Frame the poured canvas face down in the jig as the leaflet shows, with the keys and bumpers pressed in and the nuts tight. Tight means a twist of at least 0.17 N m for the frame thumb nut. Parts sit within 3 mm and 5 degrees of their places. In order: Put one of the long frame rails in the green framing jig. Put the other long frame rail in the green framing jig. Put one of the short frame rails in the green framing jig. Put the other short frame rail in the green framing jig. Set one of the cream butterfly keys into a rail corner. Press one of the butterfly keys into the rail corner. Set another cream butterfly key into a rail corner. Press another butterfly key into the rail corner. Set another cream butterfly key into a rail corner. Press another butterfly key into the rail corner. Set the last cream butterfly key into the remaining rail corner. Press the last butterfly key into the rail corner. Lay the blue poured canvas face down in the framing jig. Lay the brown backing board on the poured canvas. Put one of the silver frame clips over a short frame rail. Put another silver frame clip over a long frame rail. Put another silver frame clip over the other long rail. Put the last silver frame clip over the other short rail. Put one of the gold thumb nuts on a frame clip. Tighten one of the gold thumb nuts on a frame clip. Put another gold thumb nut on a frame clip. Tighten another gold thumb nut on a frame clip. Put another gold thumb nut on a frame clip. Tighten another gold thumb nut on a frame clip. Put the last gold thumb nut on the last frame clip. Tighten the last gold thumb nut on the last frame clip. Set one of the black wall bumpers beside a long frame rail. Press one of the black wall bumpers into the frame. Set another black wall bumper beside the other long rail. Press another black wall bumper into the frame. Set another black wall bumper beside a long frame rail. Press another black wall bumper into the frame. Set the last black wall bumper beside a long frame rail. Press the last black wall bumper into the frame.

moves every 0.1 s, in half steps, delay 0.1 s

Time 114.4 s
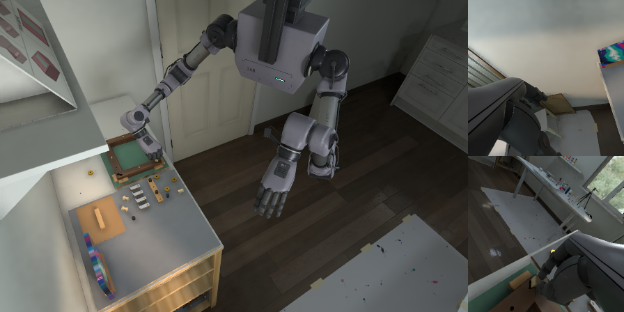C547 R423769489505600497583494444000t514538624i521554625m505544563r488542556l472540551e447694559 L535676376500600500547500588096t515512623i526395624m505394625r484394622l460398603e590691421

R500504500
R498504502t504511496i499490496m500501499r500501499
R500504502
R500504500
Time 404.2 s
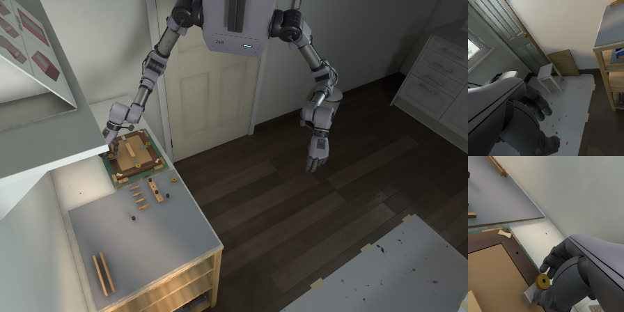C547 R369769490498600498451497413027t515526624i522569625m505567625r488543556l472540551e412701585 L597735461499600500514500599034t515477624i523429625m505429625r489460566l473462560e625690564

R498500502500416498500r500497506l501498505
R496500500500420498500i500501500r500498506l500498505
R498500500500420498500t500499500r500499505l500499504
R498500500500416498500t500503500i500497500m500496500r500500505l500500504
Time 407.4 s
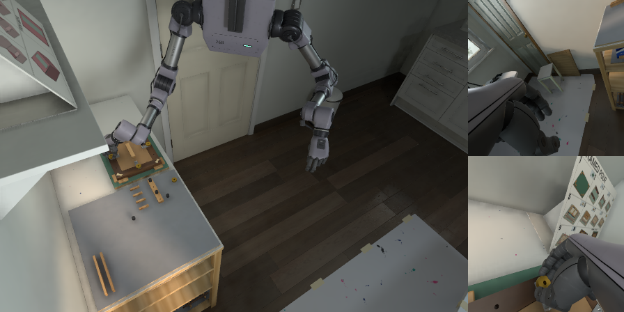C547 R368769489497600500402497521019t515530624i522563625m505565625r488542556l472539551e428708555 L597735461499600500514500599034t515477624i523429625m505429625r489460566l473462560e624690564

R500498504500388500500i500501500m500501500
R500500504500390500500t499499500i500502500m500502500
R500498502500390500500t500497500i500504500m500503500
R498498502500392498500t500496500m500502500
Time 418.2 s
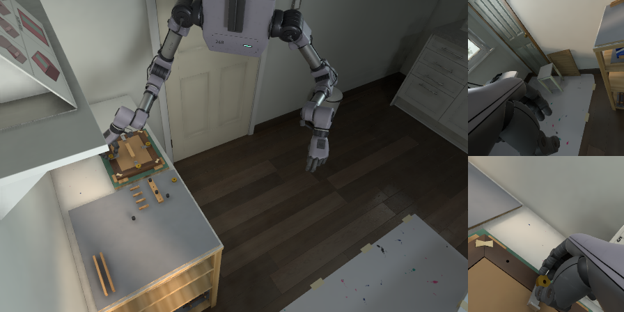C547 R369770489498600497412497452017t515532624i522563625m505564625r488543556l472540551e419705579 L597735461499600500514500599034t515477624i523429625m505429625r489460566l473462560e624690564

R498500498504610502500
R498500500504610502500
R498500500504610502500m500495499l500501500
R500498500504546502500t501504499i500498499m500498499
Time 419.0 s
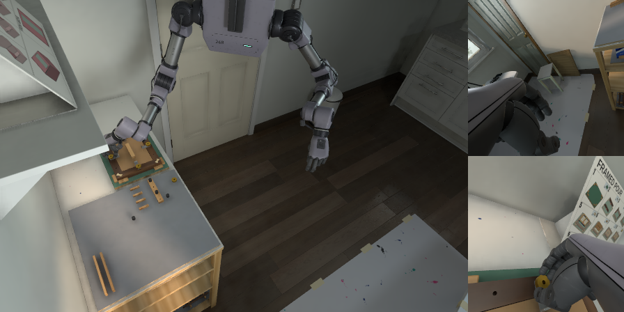C547 R368769489497600500400497501020t515529624i522564625m505564625r488543556l472539551e427708561 L597735461499600500514500599034t515477624i523429625m505429625r489460566l473462560e624690564

R500496502498388500500t500499500i500501500m500503501
R500498504498390500500t500496500i500503500m500504500
R498500504500394500500t500497500m500503500
R498500502500400498500t500498500i500503500r500499504l500499503
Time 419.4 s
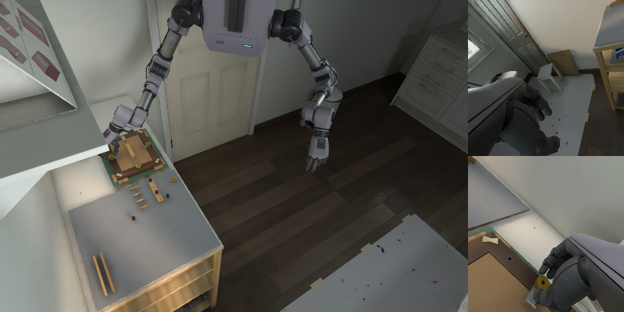C547 R369769489497600498431497427025t515527624i522566625m505568625r488543556l472539551e417704581 L597735461499600500514500599034t515477624i523429625m505429625r489460566l473462560e625690564

R498500500498410498500t500499500r500499505l500499504
R496498500498418498500r500499505l500499505
R496502502500418498500t500499500r500499505l500499505
R496500500500420498500r500499505
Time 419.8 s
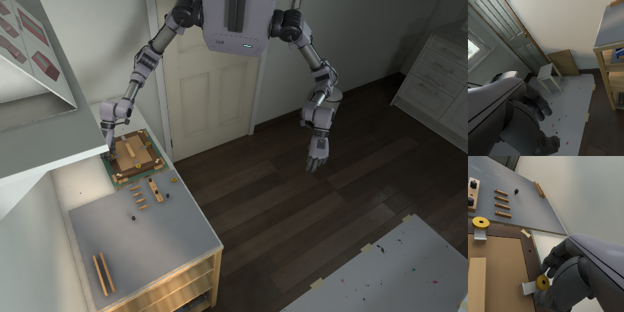C547 R368769489499600497491497400028t515526624i522569625m505569625r488541561l473538556e403695585 L597735461499600500514500599034t515477624i523429625m505429625r489460566l473462560e624690564

R498500498500420498500t500502500i500498500m500498500r500499504l500500503
R498500498500412498500t500504500i500495500m500495500
R498500498500408498500t500504500
R500496498500434498500t500504500i500495500m500495500
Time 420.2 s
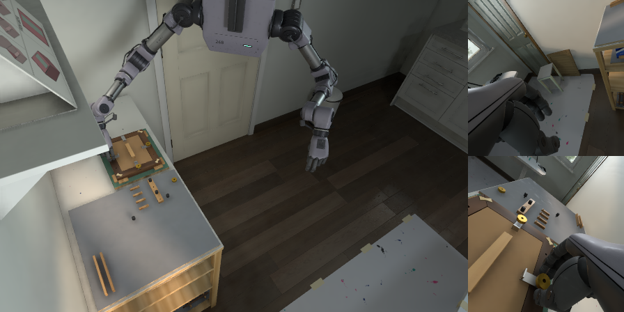C547 R368770490500600497551497414022t515528624i522566625m505566625r489540566l473538560e395690574 L597735461499600500514500599034t515477624i523429625m505429625r489460566l473462560e624690564

R502496500502472496500t500504500i500499500m500495500
R502500502502494498500t500499500m500495500
Rt501503499i500497499m500499499
Rt501508498i500495499m500498498r500500498l500500498
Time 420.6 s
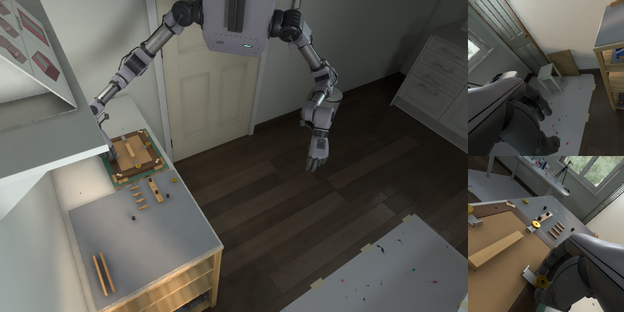C547 R368769489502600497567497426020t514528625i522564626m505562626r489540566l473538560e395689564 L597735461499600500514500599034t515477624i523429625m505429625r489460566l473462560e624690564

Rt501507498i500496499m500499499r500500497
Rm500498499r500500497l500500497
R500500500500516500500t502508498i500496499m500497499r500500497
R500502502500554500500r500500497l500500498
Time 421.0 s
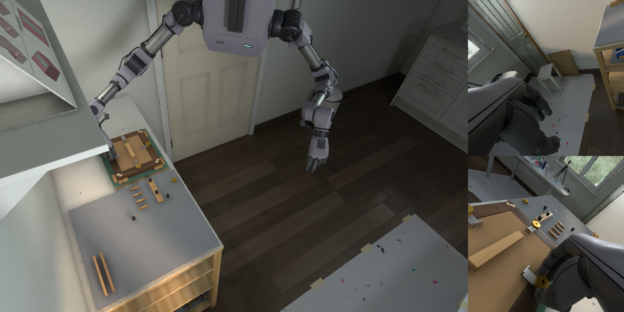C547 R368769489502600498566497425018t514529624i522563625m505562625r489540563l473538557e395689564 L597735461499600500514500599034t515477624i523429625m505429625r489460566l473462560e624690564

R502504504500584500500r500500497l500500498
R504502504500586498500t501509498i500495499r500501497l500500498
R504502502498582498500t501509498i500494499m500496499r500501497l500500498
R504502500498580500500t502510497i499493498m500495498l500501498
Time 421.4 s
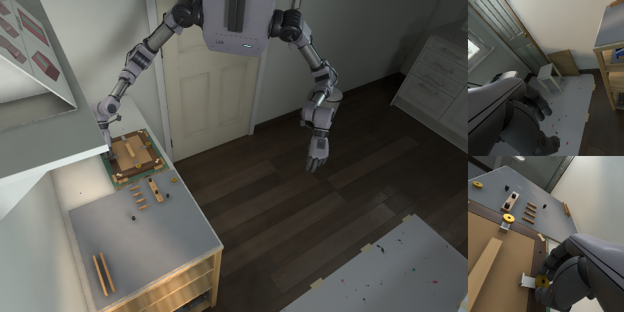C547 R368770490501600498515498401018t514530624i522563626m505562625r488541559l473538555e396690579 L597735461499600500514500599034t515477624i523429625m505429625r489460566l473462560e625690564

R506502499498580502500r500501498l500501498
R504502500498582502500l500501498
R504502498498588502500r500501499
R502502498500596502500
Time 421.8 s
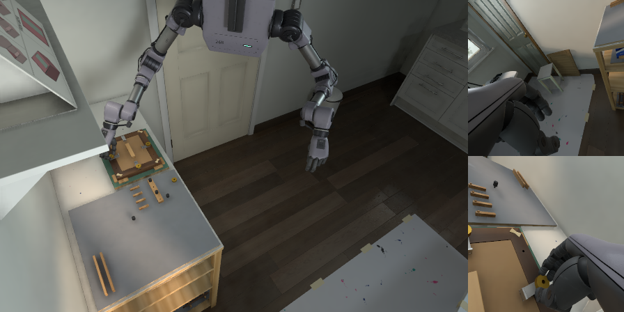C547 R368769490500600497456497410017t514530624i522563625m505562625r488542556l472539552e407698586 L597735461499600500514500599034t515477624i523429625m505429625r489460566l473462560e624690564

R502502498500604502500r500501500l500501499
R500502498500608502500
R500502498500610502500
R500502496502612502500
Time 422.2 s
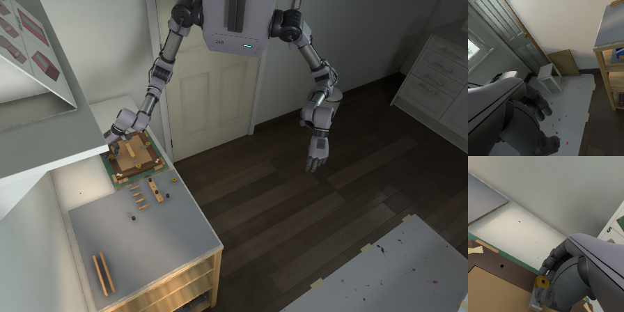C547 R368770489497600498406497467018t514530624i522562625m505562625r488543556l472540551e421707576 L597735461499600500514500599034t515477624i523429625m505429625r489460566l473462560e624690564

R500502496502612502500
R500500498502612500500
R502498498502564500500t501506499i500498499m500498499
R502498498504476502500t501500500i500501500m500499500
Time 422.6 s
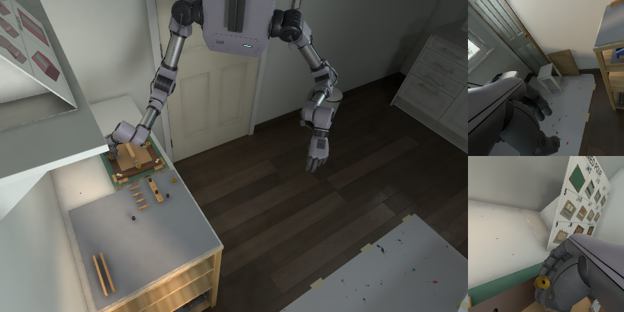C547 R368769489497600500410497543018t514529624i522562625m505562625r488543556l472540551e428707553 L597735461499600500514501599034t515477624i523429625m505429625r489460566l473462560e624690564

R502498502502412502500t500499500m500500499
R502496502500392500500t500499500
R502494500500388500500t500499500i500500499m500501500
R502496500500388500500t500498500i500500499m500502501
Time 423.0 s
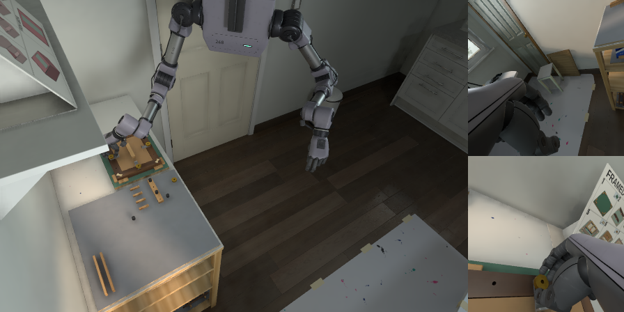C547 R368769489496600499401496483020t514528624i522565625m505563624r488543556l472540551e426709566 L597735461499600500514500599034t515477624i523429625m505429625r489460566l473462560e625690564

R502498502498392498500t500496500i500503500m500504500
R500498502498392498500t500498500m500504500
R500498502498398498500
R498498502498406498500m500501500
